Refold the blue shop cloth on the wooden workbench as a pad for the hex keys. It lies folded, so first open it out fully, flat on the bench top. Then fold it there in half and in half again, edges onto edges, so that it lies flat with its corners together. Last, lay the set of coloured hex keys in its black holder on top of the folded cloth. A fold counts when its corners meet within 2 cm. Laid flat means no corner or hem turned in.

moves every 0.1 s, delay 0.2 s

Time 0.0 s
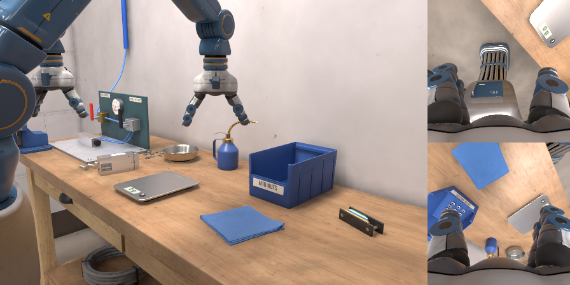C513 R501540463500600500400500503115t500428616i515570617m485570617e459452407 L394538480500600500600500497115t500572616i515429617m485429617e354450423

hold
R501502498500502500500t500505500i500494500m500494500
R503507496500505500500t500511500i500488500m500488500
R507513492500508500500t500511500i500489500m500489500
R509519489501511501500t500510499i500490499m500490499
R511523487501515501500t500510499i500490499m500490499 L500499499
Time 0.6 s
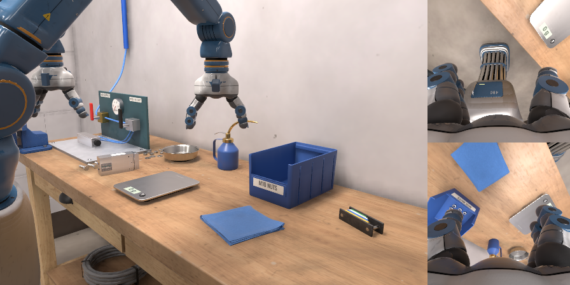C513 R503543461500600500401500510101t500437617i515560618m485560618e460453407 L394538480500600500600500497115t500572616i515429617m485429617e355450423

R513525485500516501500t500511500i500489500m500489500
R512525485501516501500t500511500i500488500m500488500
R513526485501517501500t500512500i500488500m500488500
R513526485500517501500t500511500i500488500m500488500
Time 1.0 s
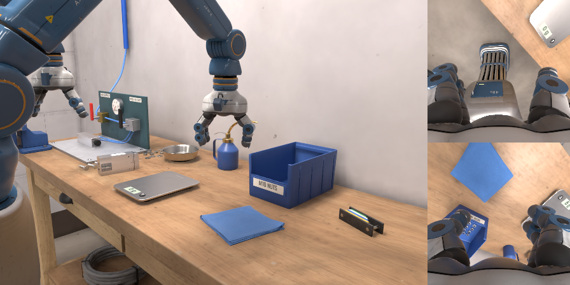C513 R508554455498600501406498534077t500449616i515549618m485549618e464457408 L394538480500600500600500497115t500572616i515429617m485429617e354450422

R512526485500517501500t500511500i500489500m500489500
R513525485501517500500t500503499i500497499m500497499
R513526485501517500500t500510497i500492498m500492498
R512526485501516501500t500502500i500499500m500499500
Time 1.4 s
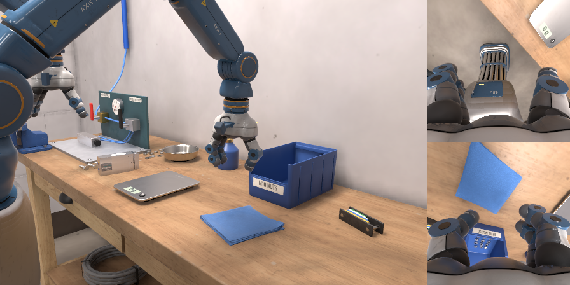C513 R514566448498600502418497557054t500460616i515537617m485537617e469462410 L394538480500600500600500497115t500572616i515429617m485429617e354450422

R512525486501516501500t500507499i500495499m500495499
R511524488500515501500t500500501i500500501m500500501
R508523490500513500500t500504500i500496500m500496500
R506524493500511500500t500498501i500501501m500501501
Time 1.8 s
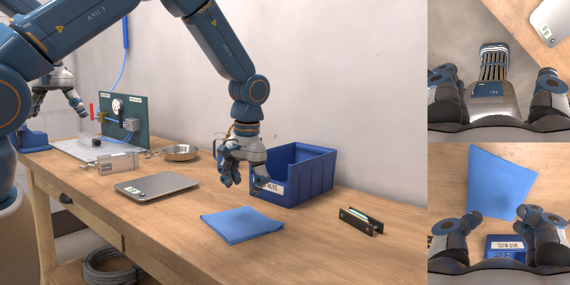C513 R519578442497600504435495576046t500466615i515534617m485534617e474469411 L394538480500600500600500497115t500572616i515429617m485429617e354450422

R505526494500510500500
R503523496501508500500
R502517497501506500500
R501510498500504500500
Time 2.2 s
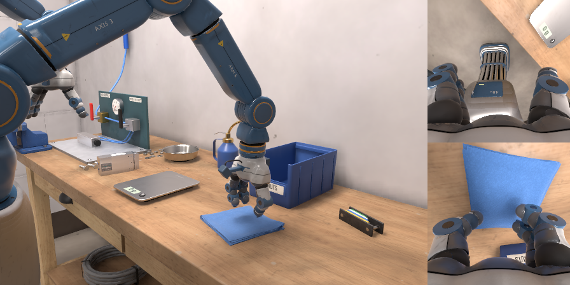C513 R521589440497600505447494585047t500464616i515534618m485534618e478476413 L394538480500600500600500497115t500572616i515429617m485429617e354450422

R500504500
hold
hold
hold
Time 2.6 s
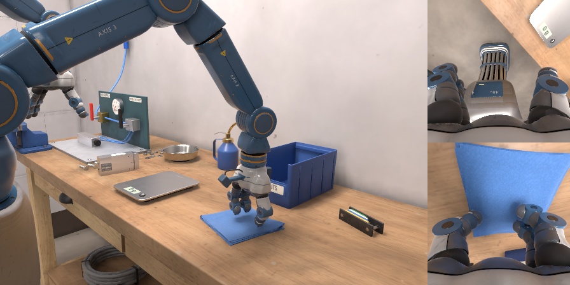C513 R522592439497600505451494587048t500464616i515534618m485534618e479478414 L394538480500600500600500497115t500572616i515429617m485429617e354450423

R500501499500500499500
R501503498499501499500
R501504497498501499500
R502504497498501499500
R501504497499501499500
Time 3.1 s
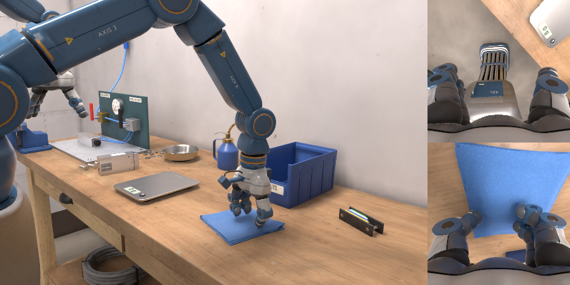C513 R522593439498600503451496587048t500464616i515534618m485534618e479479415 L394538480500600500600500497115t500572616i515429617m485429617e354450423

R501503498
R501504498499500499500
R500505499
R500505500 L500500500
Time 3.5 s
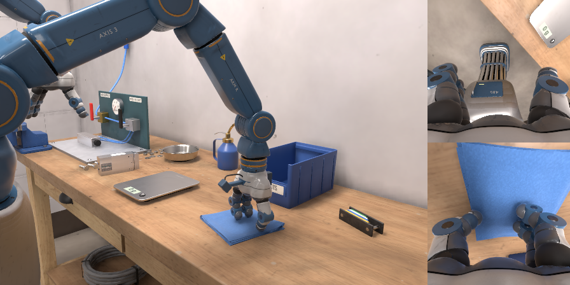C513 R523595438500600502452498588048t500464616i515534618m485534618e479480415 L394538480500600500600500497115t500572616i515429617m485429617e354450423

R500505500
R500500500
R500499500
hold
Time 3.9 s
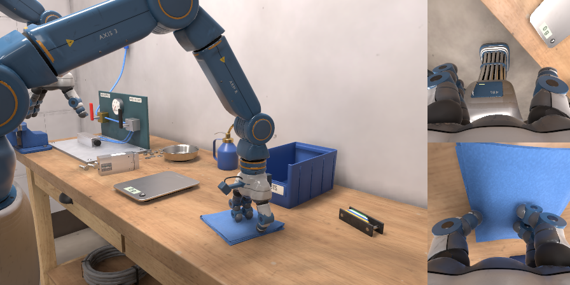C513 R523595438500600501452499588048t500464616i515534618m485534618e479480416 L394538480500600500600500497115t500572616i515429617m485429617e354450423

hold
hold
hold
hold
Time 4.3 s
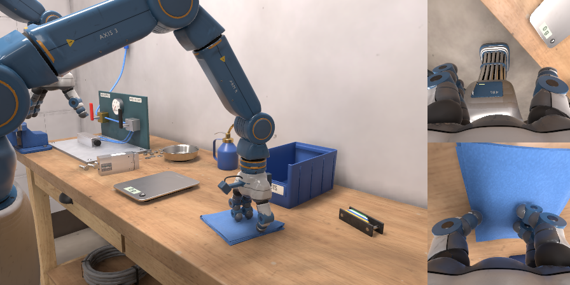C513 R523595438500600501452499588048t500464616i515534618m485534618e479480416 L394538480500600500600500497115t500572616i515429617m485429617e354450423

R500501499
R500502499t500502500i500497500m500497500
Ri500498499m500498499
Rt500507498i500493498m500494498
R499502501t500513496i500490497m500490497
R499502501t500513495i500490497m500490497
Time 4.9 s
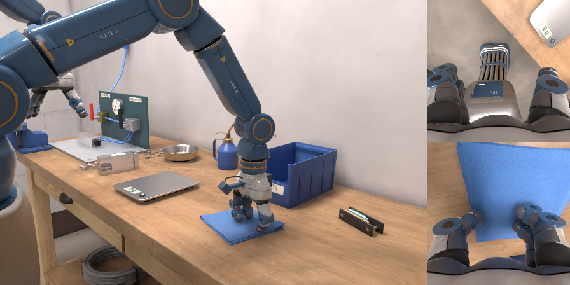C513 R523595437500600501452499588045t500465616i515533617m485533617e479481416 L394538480500600500600500497115t500572616i515429617m485429617e354450423

Rt500497501i500502501m500502501
R501499499500500500500t500498502i500501501m500502501
Rt500502501i500498501m500498501
Rt500508498i500493498m500493498
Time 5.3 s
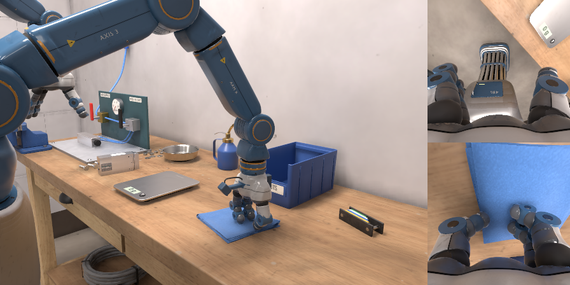C513 R522596438500600501452499588030t500474613i515526616m485527616e479481416 L394538480500600500600500497115t500572616i515429617m485429617e354450423

Ri500493498m500493498
Rt500506498i500494498m500494498
Rt500489503i500509502m500508502
Rt500491504i500507503m500506503
